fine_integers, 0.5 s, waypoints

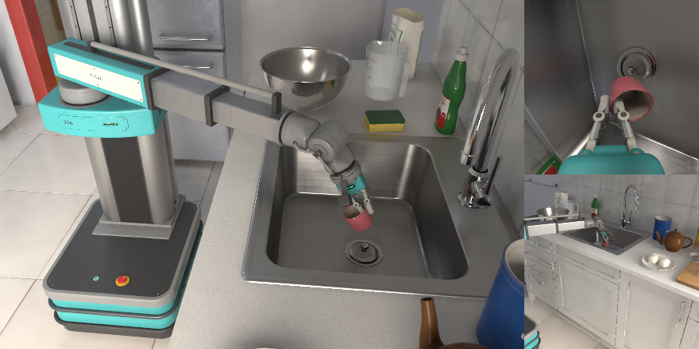R 452 816 858, 6 50 -86, -3 -86 -50, 4. Camera 1299 672 1537, -81 -9 -57, -10 99 -1
45221,81649,85842,-26149,597,-750,397

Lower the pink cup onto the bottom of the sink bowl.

39710,78045,83304,-30824,33,-442,20
